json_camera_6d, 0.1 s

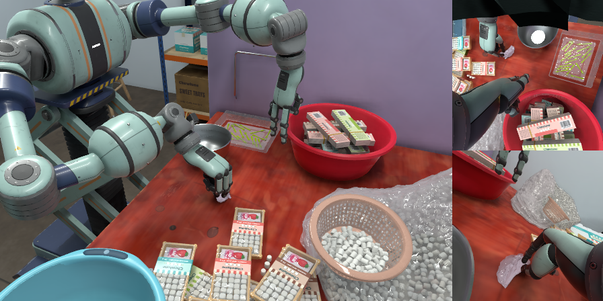R -16 106 848, 11 86 49, 84 19 -51, 0, tips 15 38 124, 21 55 125, 6 35 74, -10 32 70. L 194 -108 869, 67 38 64, 56 -82 -10, 0, tips 55 -103 75, 27 -144 97, 5 -41 64, -18 -145 97. Camera 575, 0 -83 -55
{"right": {"position": [-0.016, 0.106, 0.848], "rotation": [0.534, -0.467, 0.705, 0.839, 0.188, -0.511], "gripper": 0.000, "thumb": [0.015, 0.038, 0.124], "index": [0.021, 0.055, 0.125], "middle": [0.006, 0.035, 0.074], "ring": [-0.010, 0.032, 0.070]}, "left": {"position": [0.194, -0.108, 0.869], "rotation": [-0.486, -0.426, 0.763, 0.560, -0.822, -0.102], "gripper": 0.000, "thumb": [0.055, -0.103, 0.075], "index": [0.027, -0.144, 0.097], "middle": [0.005, -0.041, 0.064], "ring": [-0.018, -0.145, 0.097]}}

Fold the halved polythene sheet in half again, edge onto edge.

{"right": {"position": [-0.016, 0.110, 0.849], "rotation": [0.534, -0.467, 0.705, 0.839, 0.187, -0.511], "gripper": 0.000, "thumb": [0.015, 0.038, 0.124], "index": [0.021, 0.054, 0.125], "middle": [0.006, 0.035, 0.074], "ring": [-0.010, 0.032, 0.069]}, "left": {"position": [0.194, -0.108, 0.869], "rotation": [-0.486, -0.426, 0.763, 0.559, -0.823, -0.102], "gripper": 0.000, "thumb": [0.055, -0.103, 0.075], "index": [0.027, -0.143, 0.097], "middle": [0.005, -0.041, 0.064], "ring": [-0.018, -0.144, 0.097]}}
